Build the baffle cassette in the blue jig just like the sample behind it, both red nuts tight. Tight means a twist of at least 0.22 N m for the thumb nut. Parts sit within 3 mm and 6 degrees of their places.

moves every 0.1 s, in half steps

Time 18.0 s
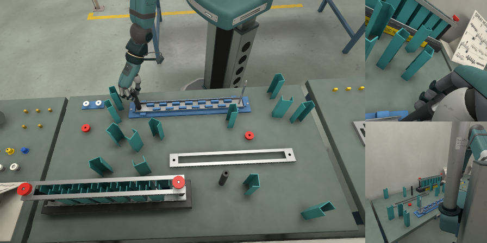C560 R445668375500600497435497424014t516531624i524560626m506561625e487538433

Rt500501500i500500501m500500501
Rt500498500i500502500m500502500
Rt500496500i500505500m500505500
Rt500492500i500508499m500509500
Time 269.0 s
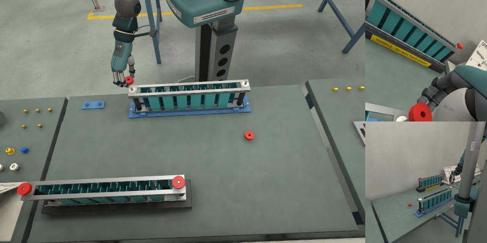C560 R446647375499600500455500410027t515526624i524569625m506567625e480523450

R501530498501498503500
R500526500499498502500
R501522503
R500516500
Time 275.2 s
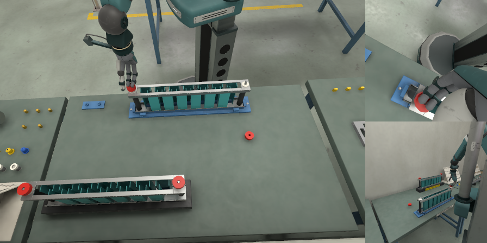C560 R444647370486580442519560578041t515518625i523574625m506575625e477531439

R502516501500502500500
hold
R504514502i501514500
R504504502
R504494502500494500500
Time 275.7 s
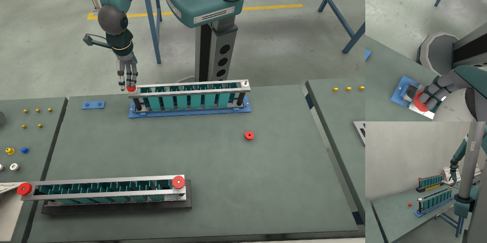C560 R444647370486580442519560578045t515518625i524578625m506578626e477531439

R506494502500456500500
R507498503498414499500
R507502505498392499500i501504500m500503500
R507502505498386499500i501502501m500501500
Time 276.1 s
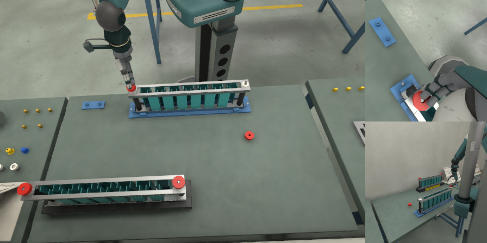C560 R447646370521580444472560575050t515518625i524584625m506583627e477530440

R507502505497386501500i501500501m500499500
R507502505497384501500i501498501m500497500
R505504504498384499500i501497500m500494499
R504502506500384500500i501497500m500494499
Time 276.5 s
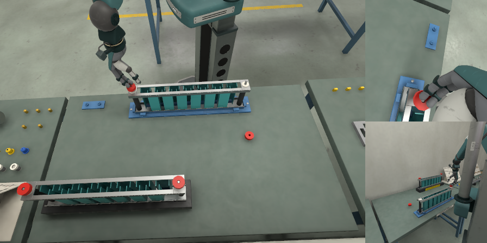C560 R450646373556580477427560531047t515518625i525581626m506579626e475530441

R502502510500384500500i500497500m500495499
R500500511498382499500i500497499
R498500510498382499500i499496499
R495500507498380499500
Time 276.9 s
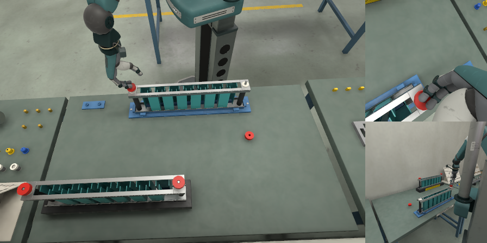C560 R450646377554580526428560466043t515518625i524576625m506576626e473532439

R495500507500380500500
R492500508500378500500
R492500508500378500500
R492500503500378500500
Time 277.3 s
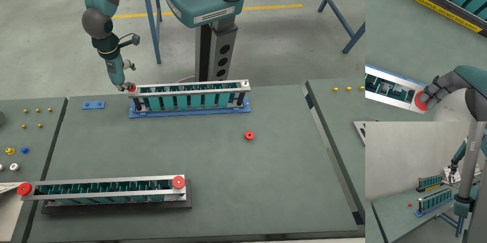C560 R447646379522580556471560426042t515518625i524576625m506576626e473535436

R491500501500376500500
R490500498500376500500
R490500498500376500500
R491500496500376500500
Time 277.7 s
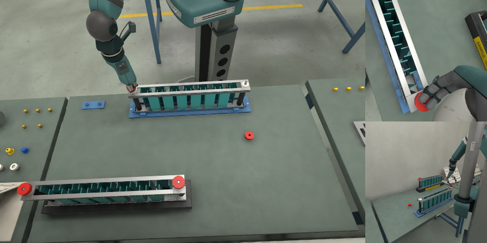C560 R443646378465580549547560435042t515518625i524576625m506576626e475535435

R493500495500376500500
R494500493500376500500
R497500492500378500500
R499502491500378500500
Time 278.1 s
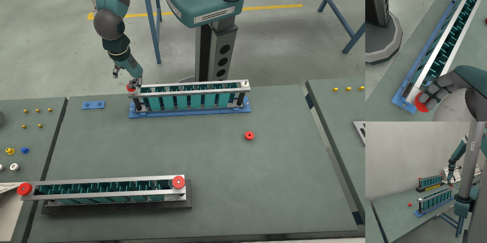C560 R441646376441580511579560486042t515518625i524576625m506576626e477534436

R502500490500380500500
R502500490500380500500
R503500493500382500500
R505502493500390500500
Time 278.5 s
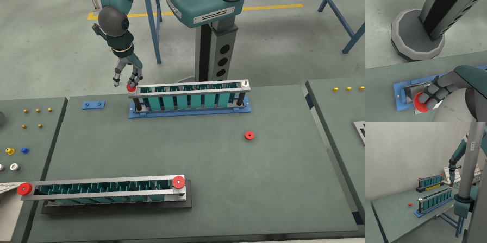C560 R442646372453580462562560550042t515518625i524576625m506576626e478532438

R504512495500428500500
R501520498500480500500
R497516503500542500500
R495512502500590500500i500503501m500503501
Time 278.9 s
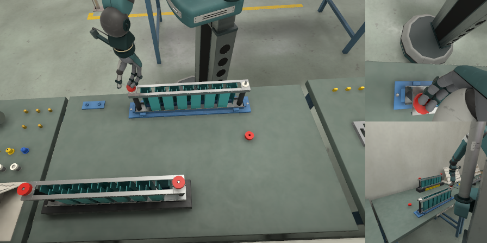C560 R443648372457580457556560556038t515518625i523572625m506572624e478532437

R492510503500614500500i500505501m501505501
R493510506500620500500i501506501m501506501
R494510508500622500500i501507501m501507502
R496512509500624500500
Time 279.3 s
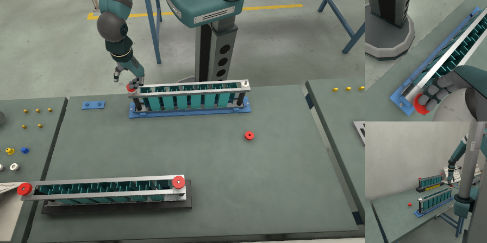C560 R442648375440580503580560496039t515518625i523572625m507573624e477534435

R498512510500626500500i501508501m500507502
R499512513500626500500i501509502m500508503
R502512512500624500500m500509503
R504512510500626500500i502510501
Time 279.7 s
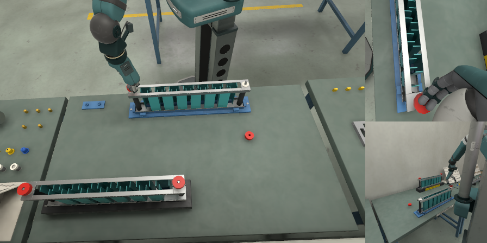C560 R443648378463580548548560436040t515518625i523572626m506574625e475536434

R505514509501628498500i502511501m500509503
R507514509501628498500
R508514506501626498500i502511501
R509514504503626497500i503512500m500510502
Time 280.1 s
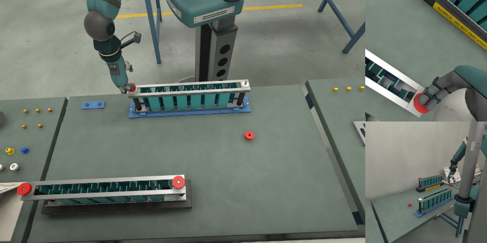C560 R446648378513581557481559421040t515518625i523573625m506574625e473535435

R510514502503626497500
R509514499503626497500i503512500
R508514497503622499500
R509516495503622499500i502512501m500510502
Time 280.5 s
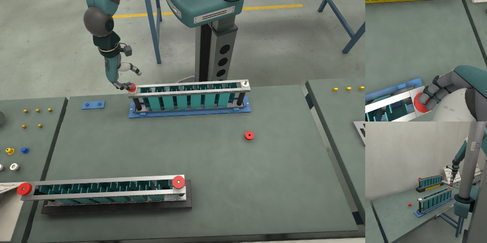C560 R449648376553581526428559463041t515518625i524575625m506574625e473534438

R505514493503622499500m500511502
R505514493503620497500
R503516493503620497500
R500516494501620498500
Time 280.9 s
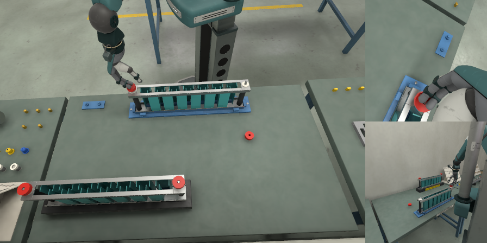C560 R449648373556580477425560529042t515518625i524575625m506575625e474531440

R499516493501618498500i502512501
R496516494503616499500
R496516494503618497500
R495516496501618498500
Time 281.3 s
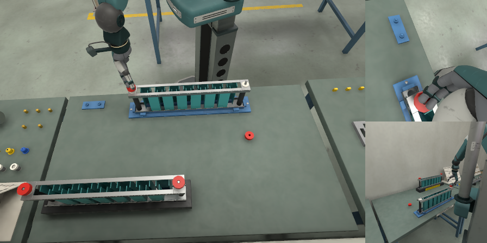C560 R447648370522580444470560574042t515518625i524575625m507576625e476530440

R494516498501618498500
R494516500501610498500m500510503
R496516500501572498500i502513501
hold
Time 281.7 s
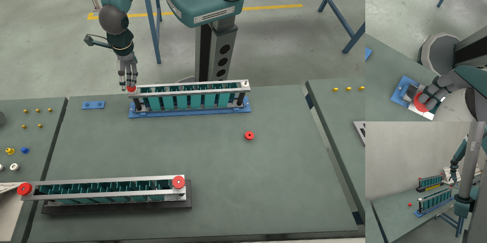C560 R444647370486580441518560578042t515518625i524575626m507576625e477531439

hold
R500516500500502500500
hold
R500504500m499511502
R502494501500494500500
R504496502500456500500m499509501
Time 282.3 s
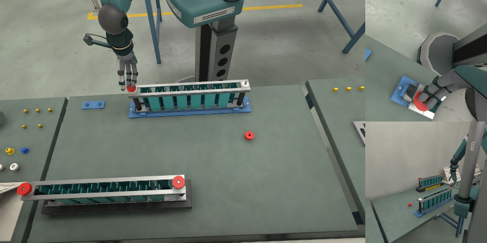C560 R444647370487580441518560578047t515518625i525580626m506580627e478530439

R507500503500416500500m500505500
R507502503500392500500i500505499m500502500
R507502503500388500500i500504499m501500500
R507504505500386500500i500502499m500498499
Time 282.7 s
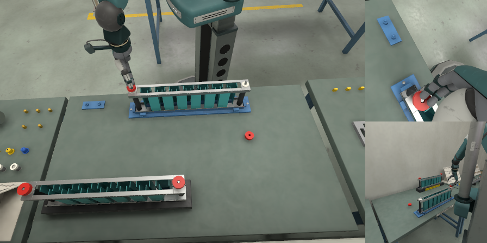C560 R448646371527580446465560572050t515518625i525584626m506583627e477530441

R507504505498384499500i500499500m500497499
R504502506497384501500i500498500m500494499
R504502506498384499500i500497500m500494499
R501502509500384500500i500496500
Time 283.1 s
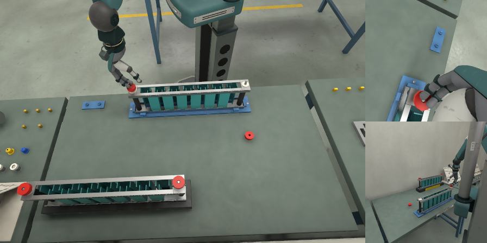C560 R450646373558580483423560523047t515518625i524582625m506578626e475531440

R501500509500384500500i500495500
R498500510500382500500i500495500
R496500509500380500500
R494500508500378500500
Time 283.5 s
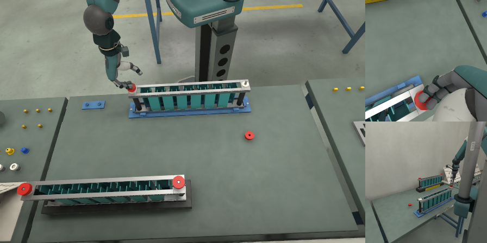C560 R450647377551580532432560458043t515518625i524576625m506576625e473533438

R493500506500378500500
R491500505500378500500
R490500504500378500500
R490500502500376500500
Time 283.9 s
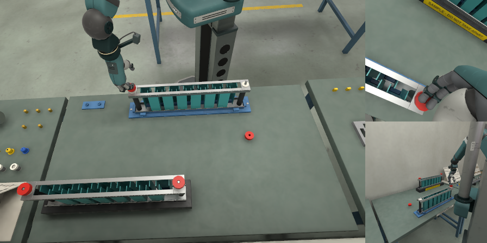C560 R447646379515580558480560423043t515518625i524576625m506576625e473535436

R492500499500376500500
R491500496500376500500
R491500496500376500500
R493500495500376500500
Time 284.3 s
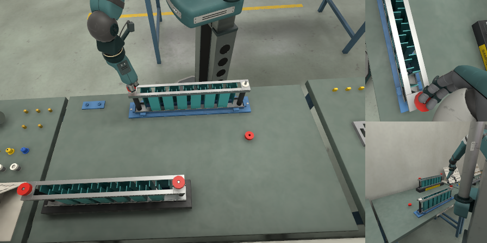C560 R442646378460580545553560441043t515518625i524576625m506576625e475535435

R494500493500376500500
R498500490500378500500
R499502491500380500500
R501502492500380500500
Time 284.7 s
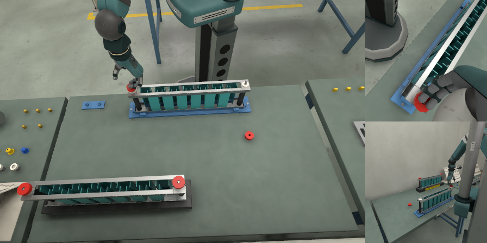C560 R441647374440580498580560503043t515518625i524576625m506576625e477533436

R501500492500380500500
R504500491500382500500
R505502493500390500500
R503512497500430500500
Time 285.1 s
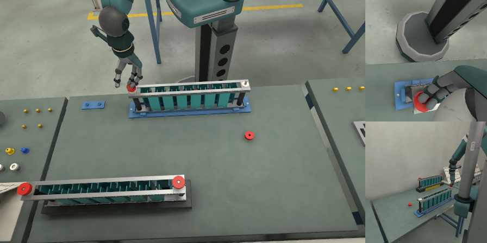C560 R443647371461580454552560561043t515518625i524576625m506576625e478531438

R501518498500478500500
R499516502500540500500
R495512502500590500500i500503501
R492512503500616500500i500505501m501504502
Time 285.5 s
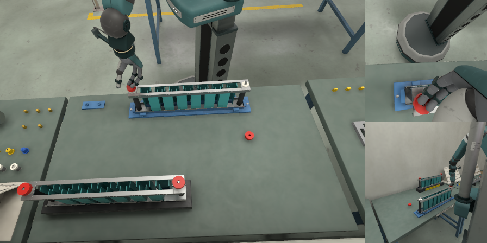C560 R442648372454580462562560551038t515518625i524571625m506572624e478532437

R493510506500622500500i500506501m501505502
R493510506500622500500i500507501m501506502
R494512508500624500500i500508501m501507502
R498512510499626502500i500509501
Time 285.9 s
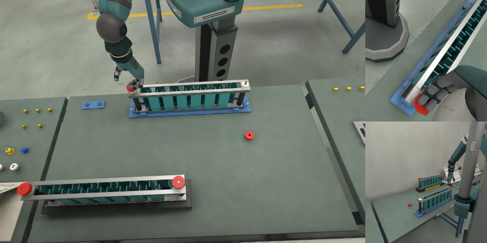C560 R442648375441580510579560487039t515518625i523572625m506572624e476535434

R500512511500626500500m501508503
R502512510500624500500i501510501
R502512510500626500500i501510501m501508503
R505512509500626500500i501511501m501509503
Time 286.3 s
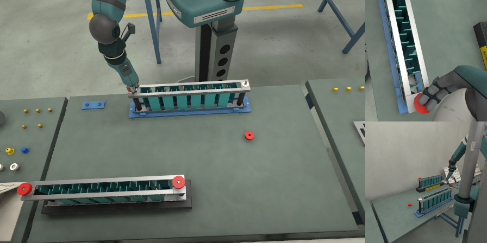C560 R443648378469580551540560431040t515518625i523573625m507573625e474536434

R508514508501626498500
R508514506503626499500i501511501m500509502
R509514504503628497500
R508514501503626497500i501512501m500510502
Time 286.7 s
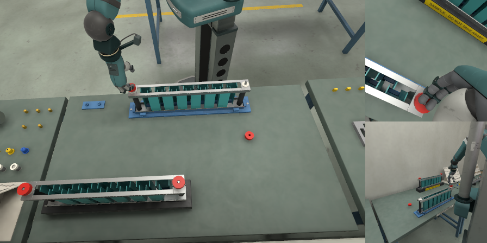C560 R447648378520581556472559424041t515518625i523574625m506574625e473535435

R509514499503624499500
R507514499501624498500
R508516497503624497500
R504516495503622497500i502512500m501510502
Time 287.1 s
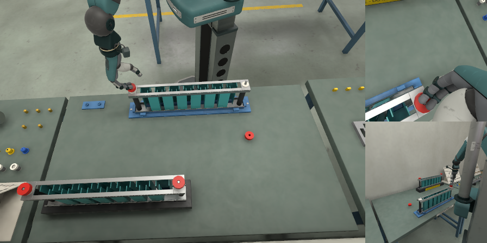C560 R450648376556581520425559471041t515518625i523574625m506575625e473533438

R504516495503620497500i502512500
R502516494503620497500i502513500
R500516494503618497500
R499516493503618499500
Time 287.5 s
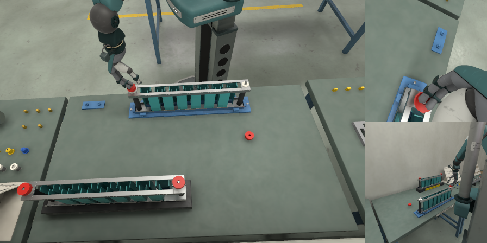C560 R449648372553580472429560536041t515518625i524575625m507575625e474531440

R498516495501618498500m500511503
R495516496501616498500
R495516496501616498500i501513501
R494516498501618498500
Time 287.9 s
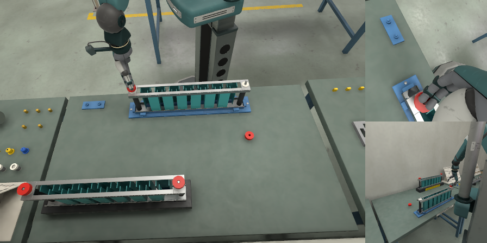C560 R447648370516579441478561576042t515518625i524575625m507575625e476530440

R494516500501610498500
R497516501503572499500m499511502
R500516500
R502516501500508500500
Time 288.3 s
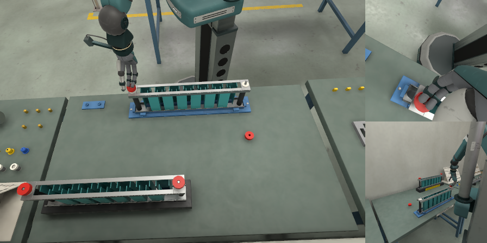C560 R444648370486580442519560578042t515518625i524575625m507575625e477531439

R502516501
Ri502513501
R502514501
R502504501
R502494501500494500500
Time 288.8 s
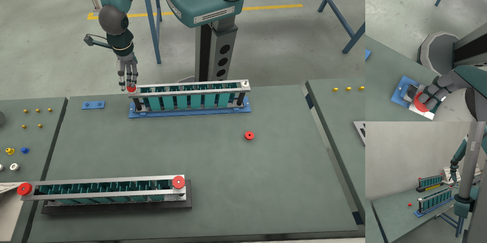C560 R444647370485580441519560577044t515518625i524577626m506577626e477531439

R506494502500456500500
R507500503500414500500i501508500
R507502503500392500500i500504500m500502500
R507504503500386500500i500502500m501500500
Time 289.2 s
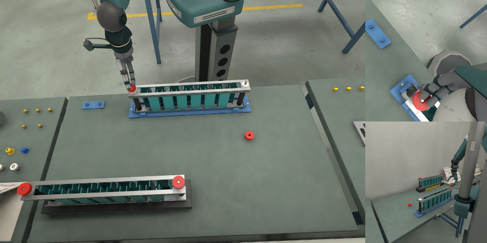C560 R447646370515580442480560577050t515518625i525583626m506584627e477530440

R507504503500386500500i500501500m501498500
R505504504500386500500i501499500m501496499
R505504504498386499500i501497500m500494499
R504504506497384501500i500496500m500494499
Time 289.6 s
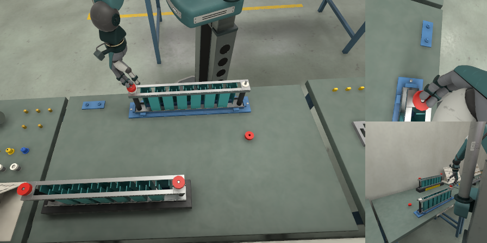C560 R449646372550580466434560545048t515518625i524582626m507581627e475531440

R502502510500382500500i500496499m500496499
R500500511500382500500i500497499
R497500507500382500500i500497500
R496500509500380500500i499498500
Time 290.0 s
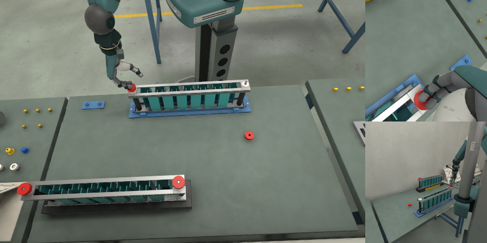C560 R450647376559580514422560482044t515518625i525577625m507576625e473533439

R494500508500380500500
R493500506500380500500
R491500505500378500500
R492500503500376500500
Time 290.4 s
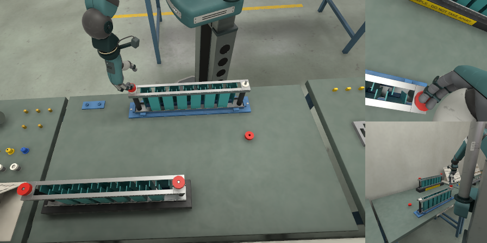C560 R447647379522580556471560426043t515518625i524576625m507576625e473535436

R490500502500376500500
R491500501500376500500
R490500498500376500500
R492500494500378500500
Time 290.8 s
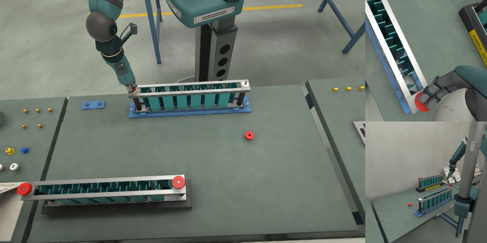C560 R443647379470580552539560431043t515518625i524576625m507576625e474535435

R494500493500378500500
R494500493500378500500
R497500492500376500500
R499502491500378500500
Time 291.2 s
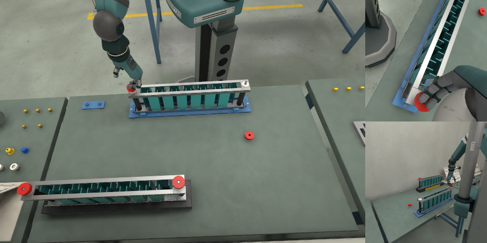C560 R441647376441580511578560485043t515518625i524576625m507576625e477534435

R502502490500380500500
R501500492500380500500
R503498493500380500500
R505502493500390500500
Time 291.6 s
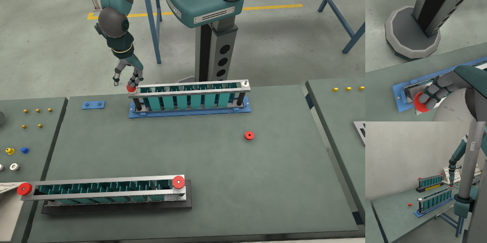C560 R442647372449580467567560543043t515518625i524576625m507576625e478532438

R504512495500430500500
R501520498500480500500
R497516503500542500500
R494514504500590500500
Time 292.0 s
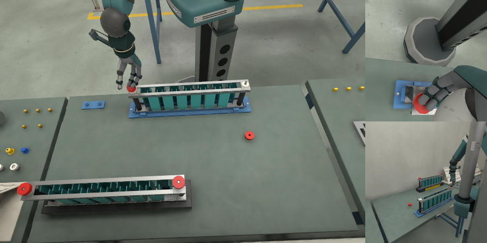C560 R443648372461580454551560561039t515518625i523572625m506572624e478532437

R492512503500614500500i501505501m500504502
R493510506500620500500i501506501m500505502
R492510508500622500500i502507501m500506502
R494512508500624500500i502508501m500507502
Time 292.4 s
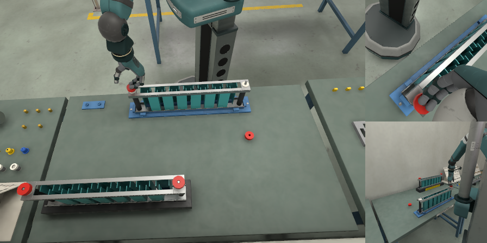C560 R442649374440580497580560505039t515518625i523572625m506572624e477534435

R498512510500626500500i502508501m500507502
R500512511500626500500i502509501m500508503
R502512512500626500500i502509501m500508503
R504512510500626500500i502510501m500509503
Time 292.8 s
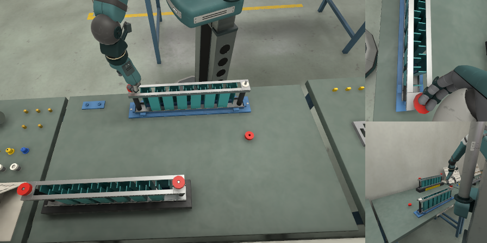C560 R443648377458580543555560442039t515518625i523573625m506573625e475536434

R507512509500628500500i502510501
R508514508501628498500i502511501m500510502
R508514506503626499500
R509514504503626497500i502511501m500510502
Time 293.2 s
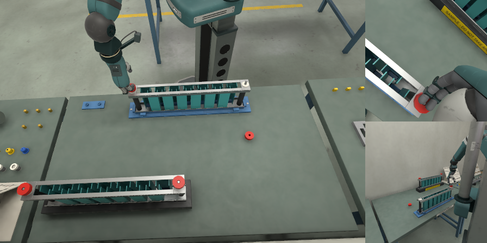C560 R446648379507581559489559420040t515518625i523573625m506574625e473536435

R510514502503624499500i502511501m500510502
R509514499503624499500i502512501m500510502
R510514498503624497500m500511502
R508514497503624497500
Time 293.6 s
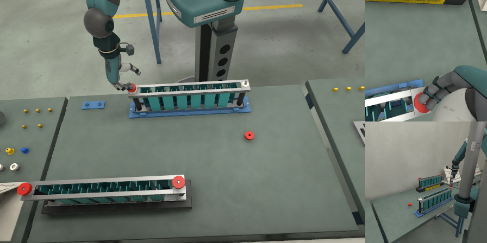C560 R449648377550581532433559456041t515518625i523574625m506575625e472534437

R507516494503622497500i503512501
R505516493503620499500m500510503
R503516493503620499500
R501516492503620499500i503512501
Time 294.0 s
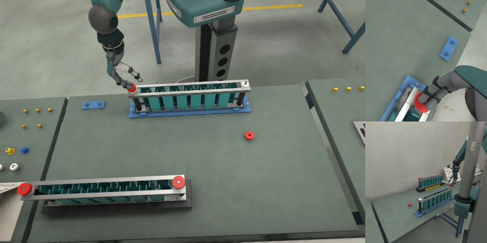C560 R450648373558580483423560520042t515518625i524575625m507575625e474532439

R499516493503618499500
R496516494503618499500
R496516494501618498500m500511502
R495516496501618498500i502513500
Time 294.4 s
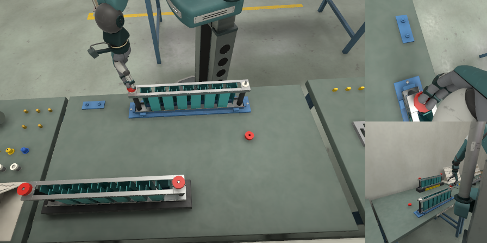C560 R447648371527580446463561571042t515518625i524575626m507575625e476531440

R494516498501616498500
R494518500501610498500m499511502
R496516500501572498500
Ri502513501
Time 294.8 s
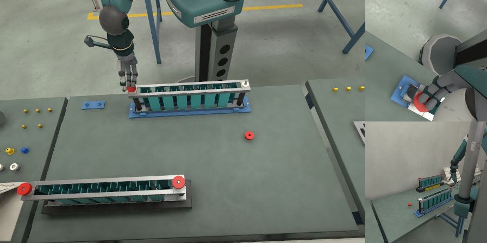C560 R445648370487580441517560578042t515518625i524575625m507575625e477531439

R500516500
R500516500500502500500i502513501
R500514500
R500504500
R502494501500494500500
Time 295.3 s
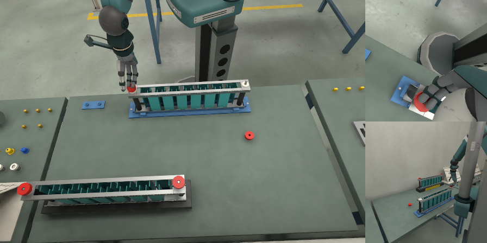C560 R444648370486580442519560578043t515518625i524577626m506577626e477531439

R506494502500456500500
R507500503500416500500
R507502503500392500500i500505500m500502500
R507504503500386500500i500502500m500500499
